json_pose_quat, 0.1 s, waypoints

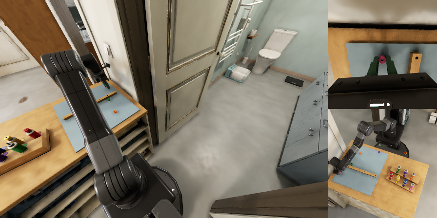R 716 -254 31, 1 -14 -99, -99 -11 0, 19. Base. Head -45 48. Camera -111 -57 576, 47 -47 -75, -71 -71 0
{"arm": {"position": [0.716, -0.254, 0.031], "rotation": [0.046, 0.743, -0.666, 0.051], "gripper": 0.019}, "base": [0.000, 0.000, 0.000], "head": [-0.787, 0.839]}

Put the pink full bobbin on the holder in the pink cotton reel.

{"arm": {"position": [0.715, -0.254, 0.074], "rotation": [0.046, 0.746, -0.663, 0.051], "gripper": 0.000}, "head": [-0.781, 0.837]}
